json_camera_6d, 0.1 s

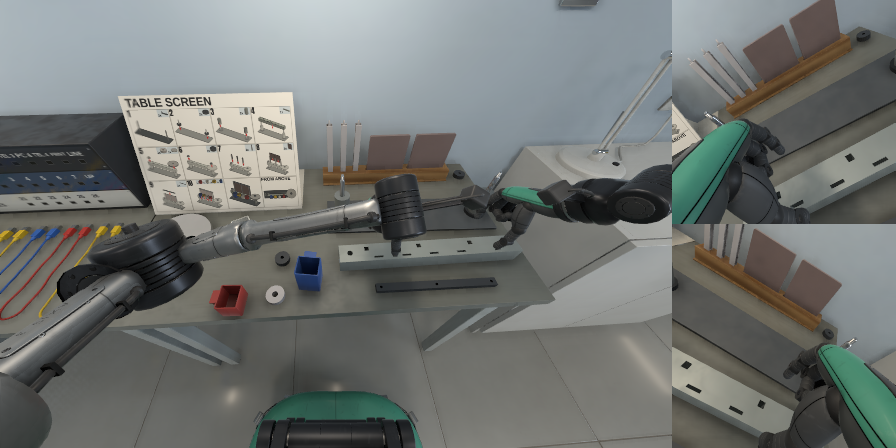R 331 9 485, -18 65 74, -7 -76 65, 46, tips 15 5 124, 15 88 126, 6 44 74, -10 40 66, -21 39 60. L 115 21 475, 17 63 76, 8 76 -64, 46, tips 15 -5 125, 16 -88 126, 6 -44 74, -10 -40 66, -21 -39 60. Base. Head 0 38. Camera 480, 0 -64 -76
{"right": {"position": [0.331, 0.009, 0.485], "rotation": [-0.982, -0.059, -0.181, -0.074, -0.761, 0.645], "gripper": 0.046, "thumb": [0.015, 0.005, 0.124], "index": [0.015, 0.088, 0.126], "middle": [0.006, 0.044, 0.074], "ring": [-0.010, 0.040, 0.066], "little": [-0.021, 0.039, 0.060]}, "left": {"position": [0.115, 0.021, 0.475], "rotation": [0.982, -0.169, -0.084, 0.076, 0.761, -0.644], "gripper": 0.046, "thumb": [0.015, -0.005, 0.125], "index": [0.016, -0.088, 0.126], "middle": [0.006, -0.044, 0.074], "ring": [-0.010, -0.040, 0.066], "little": [-0.021, -0.039, 0.060]}, "base": [0.000, 0.000, 0.000], "head": [-0.001, 0.664]}

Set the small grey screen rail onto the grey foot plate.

{"right": {"position": [0.331, 0.021, 0.499], "rotation": [-0.982, -0.060, -0.181, -0.073, -0.760, 0.645], "gripper": 0.046, "thumb": [0.015, 0.005, 0.124], "index": [0.015, 0.088, 0.126], "middle": [0.006, 0.044, 0.074], "ring": [-0.010, 0.040, 0.066], "little": [-0.021, 0.039, 0.060]}, "left": {"position": [0.115, 0.034, 0.489], "rotation": [0.982, -0.169, -0.085, 0.075, 0.761, -0.644], "gripper": 0.046, "thumb": [0.015, -0.005, 0.125], "index": [0.016, -0.088, 0.126], "middle": [0.006, -0.043, 0.074], "ring": [-0.010, -0.040, 0.066], "little": [-0.021, -0.039, 0.060]}, "base": [0.000, 0.000, 0.000], "head": [-0.001, 0.664]}
